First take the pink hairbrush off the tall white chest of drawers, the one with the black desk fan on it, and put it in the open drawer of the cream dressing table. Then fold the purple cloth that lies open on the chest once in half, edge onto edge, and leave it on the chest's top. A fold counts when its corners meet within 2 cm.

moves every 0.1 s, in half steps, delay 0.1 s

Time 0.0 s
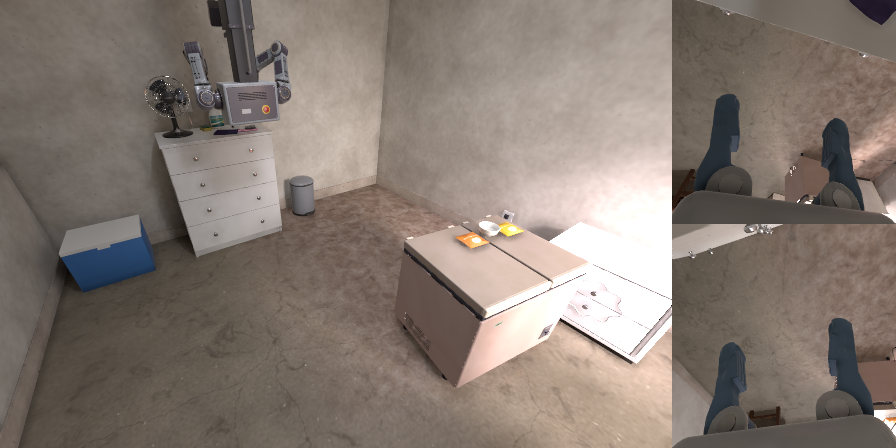C531 R362573777500600500585500553072e414493753 L289567753500600500585500553072e309494693

hold
B505499500
B517496500
B533492500
B546489500
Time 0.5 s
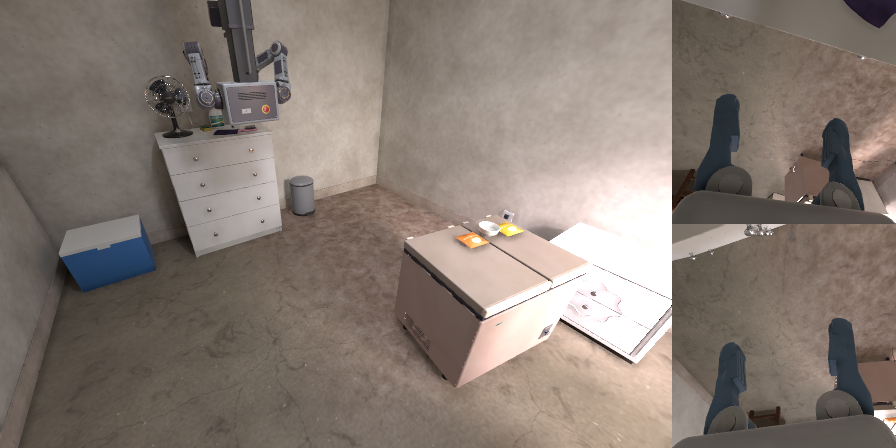C531 R360573780500600500585500553072e413493756 L288567757500600500585500553072e308494695

B553487500
B553487499
B546489499
B533492500
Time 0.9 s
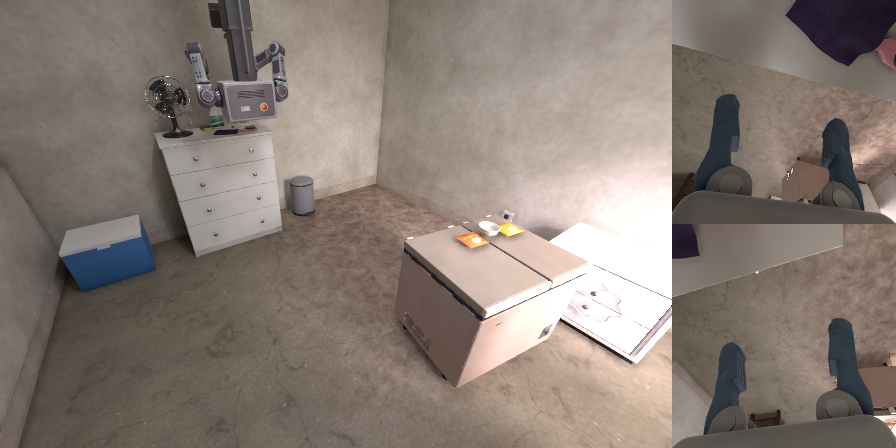C531 R353573802500600500585500553072e407493775 L281567778500600500585500553072e302494715

B517496500
hold
hold
hold
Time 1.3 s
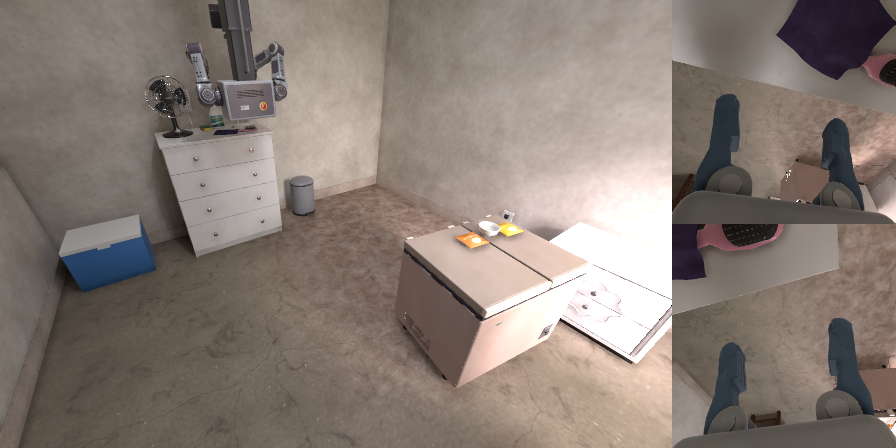C531 R351573808500600500585500553072e404493784 L279567784500600500585500553072e299494724

hold
hold
R492512503500486500500
R484524509500470500500
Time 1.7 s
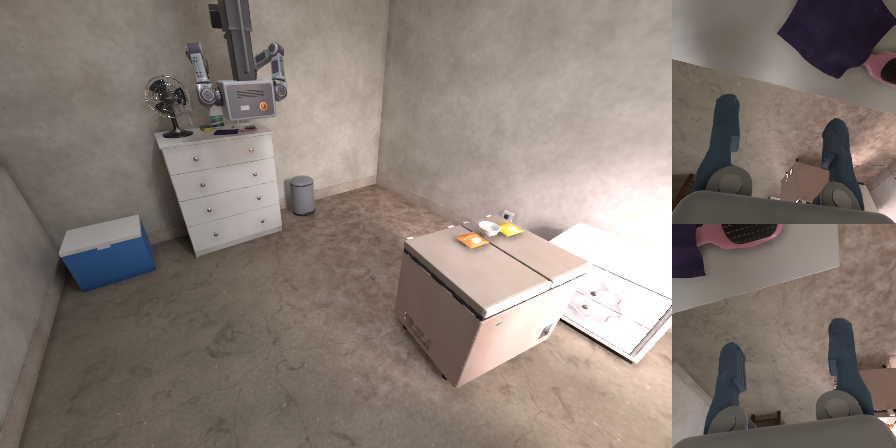C531 R351573808500600500585500553072e404493784 L279567784500600500585500553072e299494723

R478534514500458500500
R478536517500454500500
R478538517500454500500
R478538517500454500500
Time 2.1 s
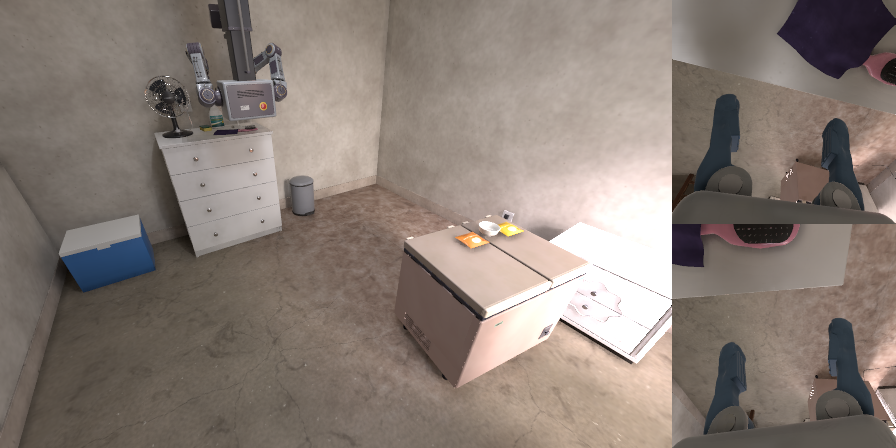C531 R348578810500600500571500570072e399494786 L279567784500600500585500553072e299494724

R478540517500454500500
R479538516501454502500
R478538514501454502500
R478536514501454502500
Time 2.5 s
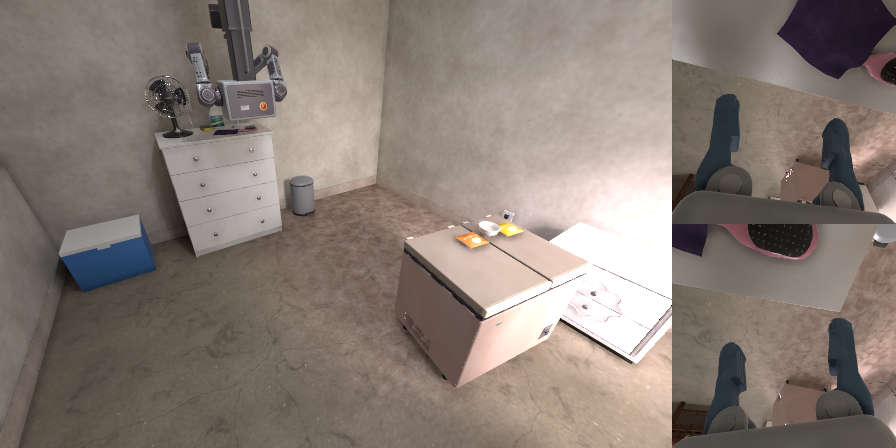C531 R345584813500600500551500586072e393496788 L279567784500600500585500553072e299494724

R478536514500454500500
R478536514500452500500
R476538515500452500500
R475540517501454502500
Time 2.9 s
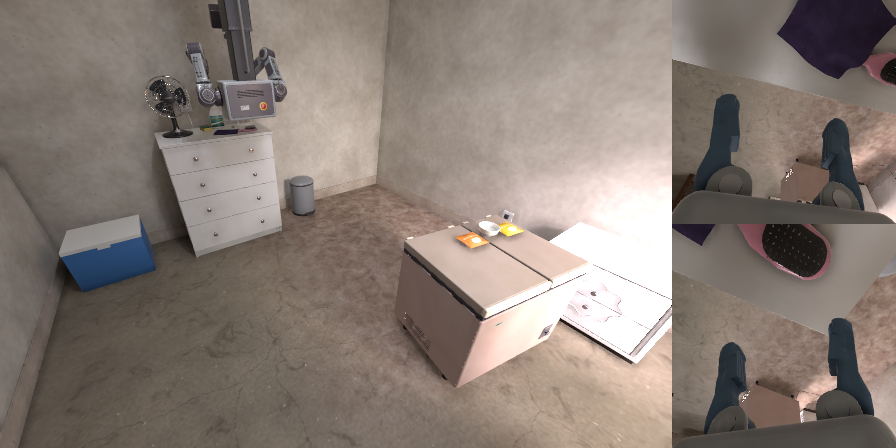C531 R341590815501600500526500596072e387499790 L279567784500600500585500553072e299494724

R476540518501454502500
R478540517501454502500
R479538516500454500500
R478538517500454500500
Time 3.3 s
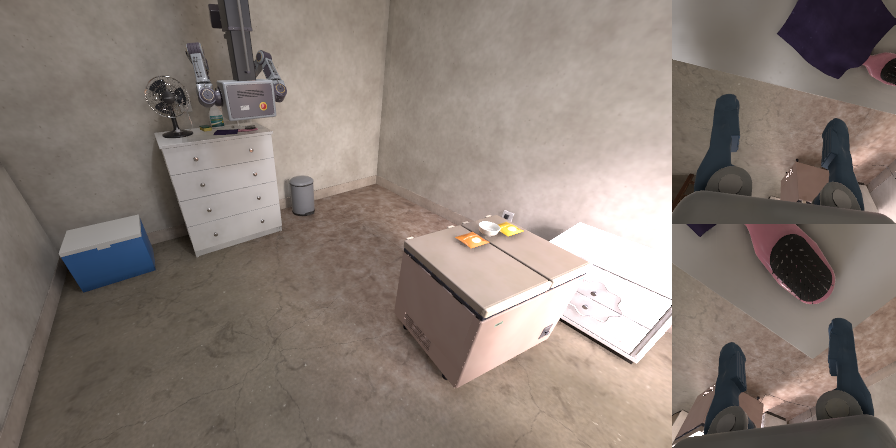C531 R337597818500600500500500600072e381503791 L279567784500600500585500553072e299494724

R475538517500454500500
R475538514501454502500
R475538514501454502500
R476538515501454502500
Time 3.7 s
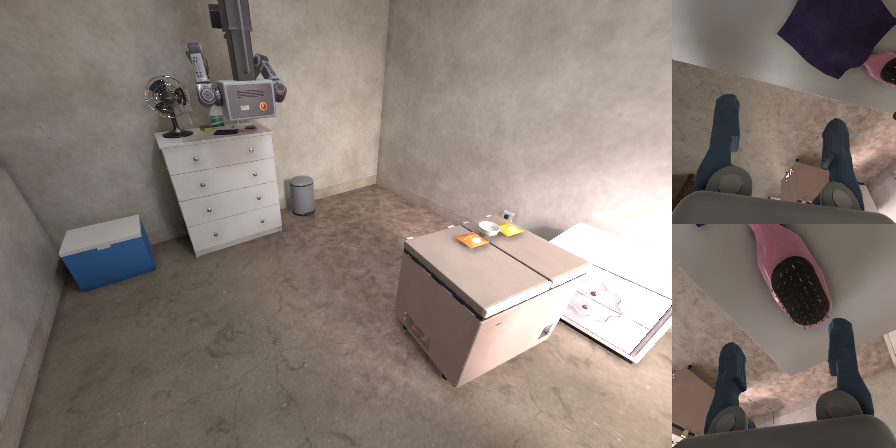C531 R333603820500600500475500597072e375508793 L279567784500600500585500553072e299494724

R475538517500452500500
R478536514500454500500
R484526509500468500500
R492514506501482502500
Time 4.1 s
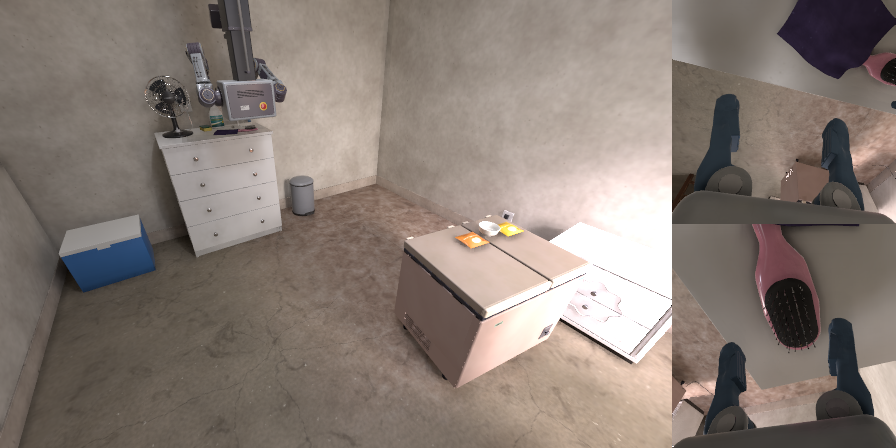C531 R330609823501600500451501587072e370513794 L279567784500600500585500553072e299494724

hold
hold
hold
R489514496500502500500
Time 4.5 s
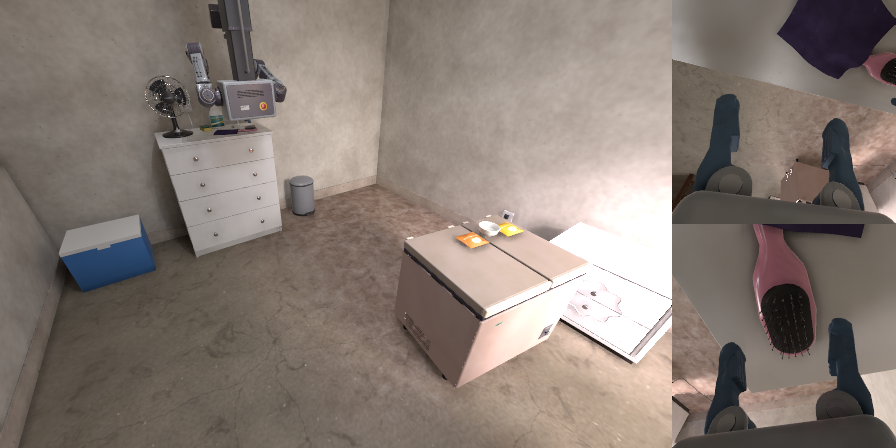C531 R329610823500600500446500584072e369515794 L279567784500600500585500553072e299494724

R478530491500506500500
R470542487500506500500
R470544487500508500500
R478532491
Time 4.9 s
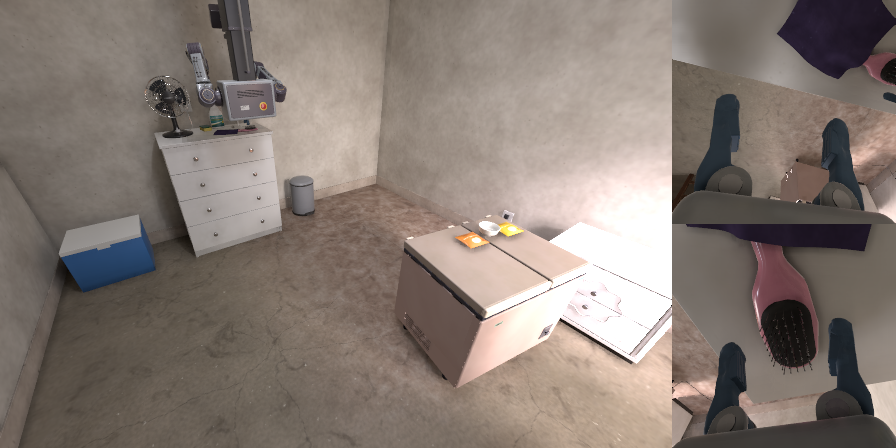C531 R326614822500600500449500586072e366518794 L279567784500600500585500553072e299494724

hold
hold
hold
hold
R500502500
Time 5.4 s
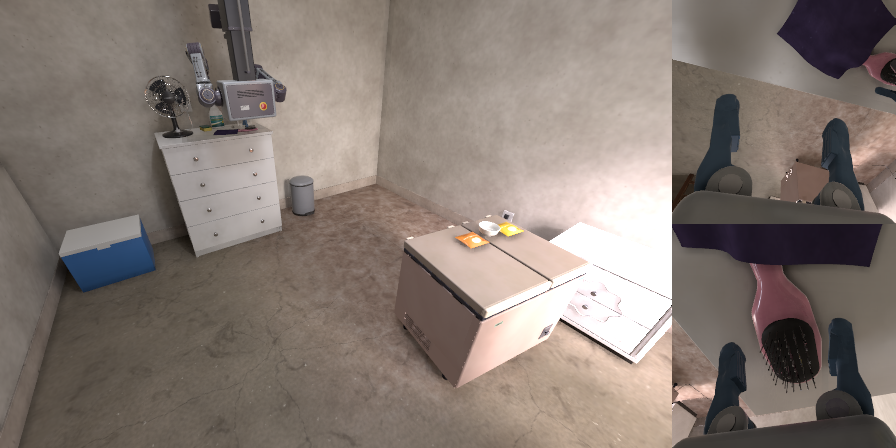C531 R324618821500600500450500587072e364522794 L279567784500600500585500553072e299494724

R501506502
R501512502
R501514502
R501514502
R501514502
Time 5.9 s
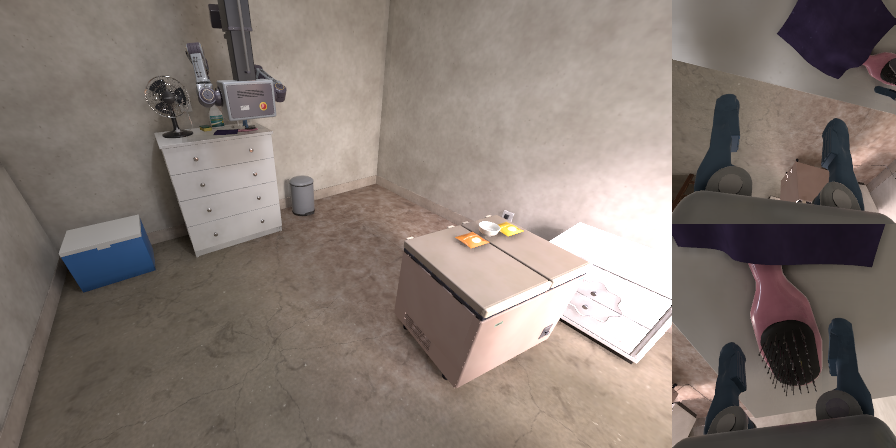C531 R324619821500600500450500587072e364522795 L279567784500600500585500553072e299494724

R501514502
R500516500
R500516500
R500516500
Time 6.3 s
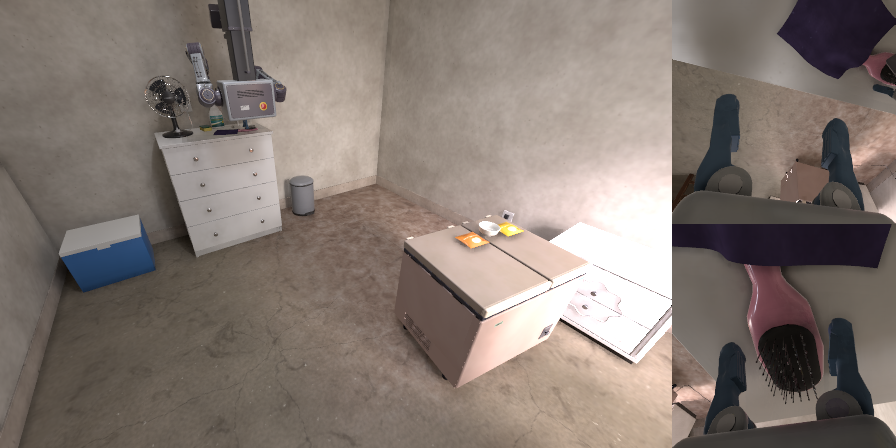C531 R324621821500600500450500587072e363524795 L279567784500600500585500553072e299494724

R500516500
R500516500
R500516500
R501516502
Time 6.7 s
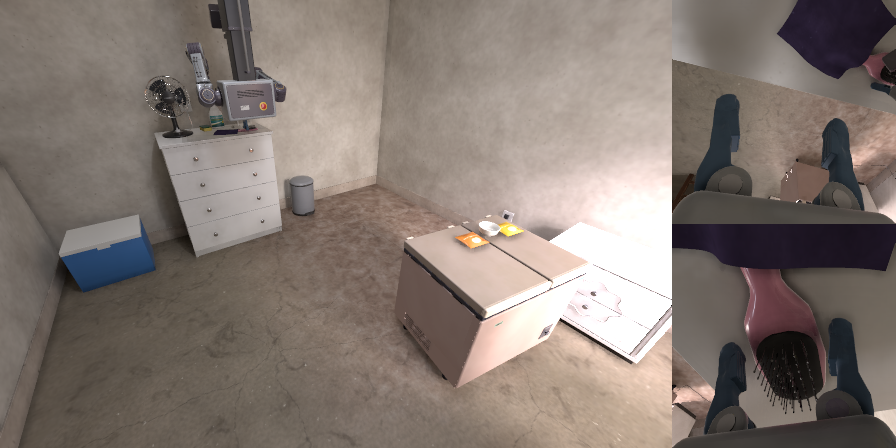C531 R324624821500600500450500587072e363526796 L279567784500600500585500553072e299494724

R501512502
hold
hold
hold
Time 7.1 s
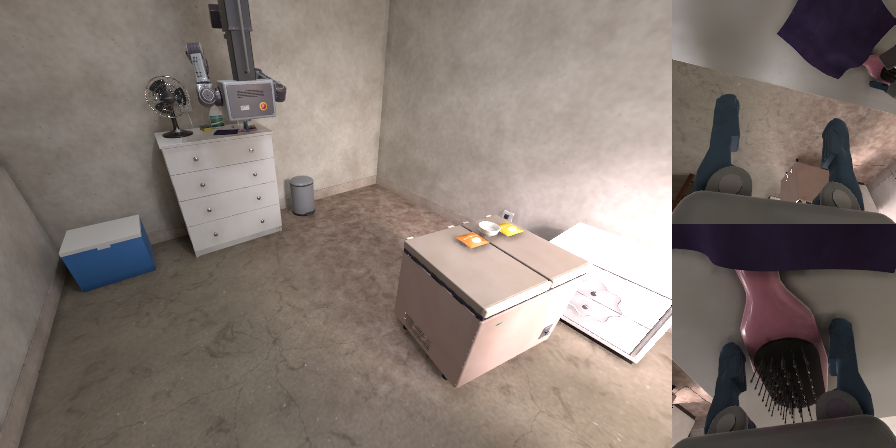C531 R324626822500600500450500587072e362527796 L279567784500600500585500553072e299494724

R500500500500500500473
hold
hold
hold
hold
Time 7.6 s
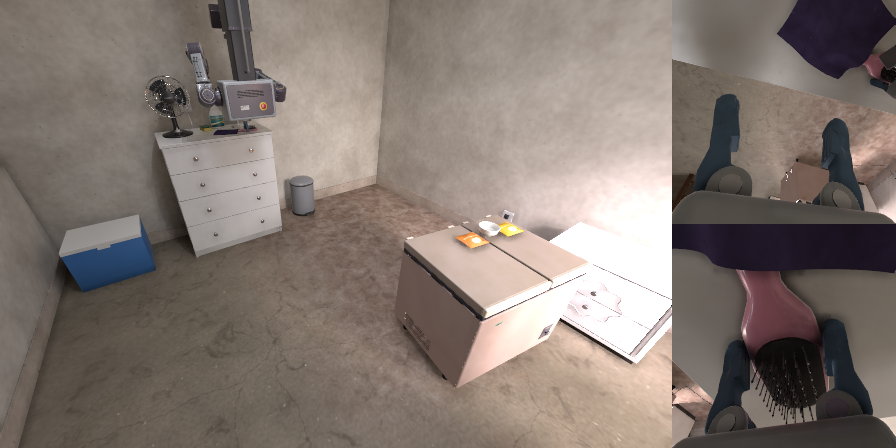C531 R324626822500600500450500587062e362527796 L279567784500600500585500553072e299494724

hold
hold
hold
R504498502
